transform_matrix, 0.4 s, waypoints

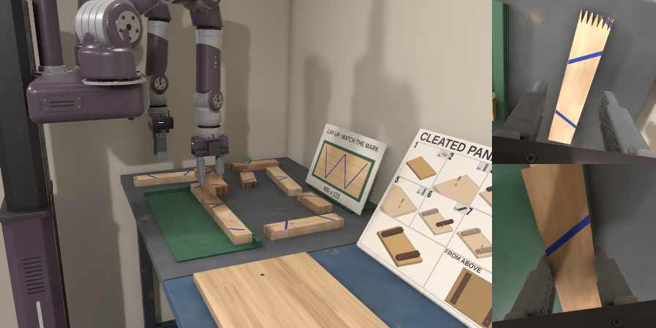R 319 -14 76, 0 0 -100, 100 1 0, 42. L 226 228 101, 0 0 -100, 0 100 0, 58. Base. Camera -40 -1182 477, 36 89 -28, 93 -37 0
right matrix: -0.012 1.000 0.005 0.319 1.000 0.012 -0.001 -0.014 -0.001 0.005 -1.000 0.076; gripper: 0.042
left matrix: -1.000 0.004 0.000 0.226 0.004 1.000 -0.004 0.228 0.000 -0.004 -1.000 0.101; gripper: 0.058
base: 0.000 0.000 0.000

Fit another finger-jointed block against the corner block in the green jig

right matrix: 0.001 1.000 -0.002 0.255 1.000 -0.001 -0.004 0.009 -0.004 -0.002 -1.000 0.076; gripper: 0.033
left matrix: -1.000 0.004 0.001 0.226 0.004 1.000 -0.005 0.229 -0.001 -0.005 -1.000 0.101
